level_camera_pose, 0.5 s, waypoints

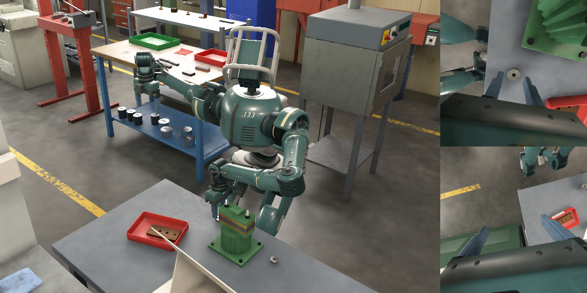R -300 702 1554, 0 100 0, 76 0 -65, 110. L 0 1022 1256, 1 100 -1, -65 0 -76, 42. Base. Camera 1867, 0 50 87, 100 0 0
R425676639500600500576500435110 L500756564501600499435500424042 B500500500

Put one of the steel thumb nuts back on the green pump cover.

R425676638 L500762564501600499435500424042
